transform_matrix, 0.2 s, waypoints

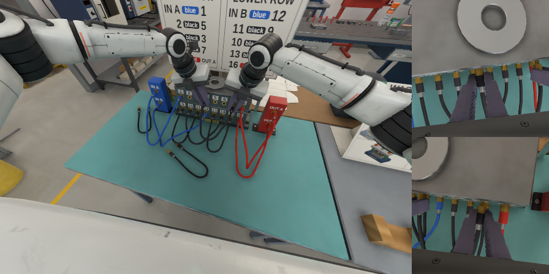R 603 -18 992, 30 17 -94, -11 -97 -21, 15. L 623 104 992, 27 -28 -92, -11 -96 26, 15. Base. Head 10 52. Camera 144 13 1367, 61 11 -79, 17 -98 0
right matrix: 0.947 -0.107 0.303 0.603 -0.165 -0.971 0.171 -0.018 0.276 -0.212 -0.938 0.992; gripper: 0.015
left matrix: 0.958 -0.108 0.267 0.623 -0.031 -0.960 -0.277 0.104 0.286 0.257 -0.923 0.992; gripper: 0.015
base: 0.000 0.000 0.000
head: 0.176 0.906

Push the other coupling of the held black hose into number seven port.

right matrix: 0.945 -0.107 0.308 0.606 -0.166 -0.971 0.171 -0.018 0.281 -0.213 -0.936 0.993; gripper: 0.000
left matrix: 0.960 -0.105 0.258 0.620 -0.032 -0.961 -0.274 0.105 0.277 0.255 -0.926 0.992; gripper: 0.000
head: 0.175 0.905
